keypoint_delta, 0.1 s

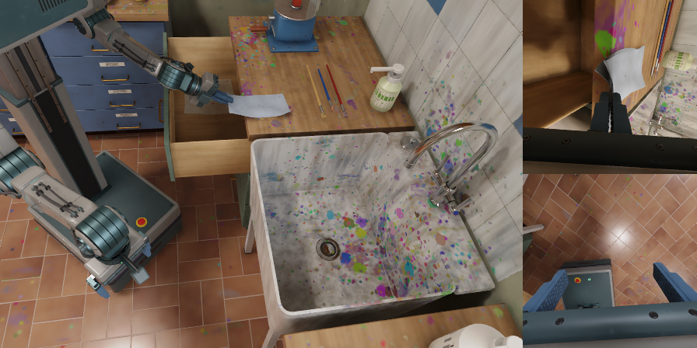R -220 832 292, 0 100 0, -59 0 -81, 110. L -21 899 914, 83 54 12, 53 -84 7, 3. Camera 1795, 8 82 57, 100 -10 0

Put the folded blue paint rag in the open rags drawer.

R500500500 L478472502471546473469534477
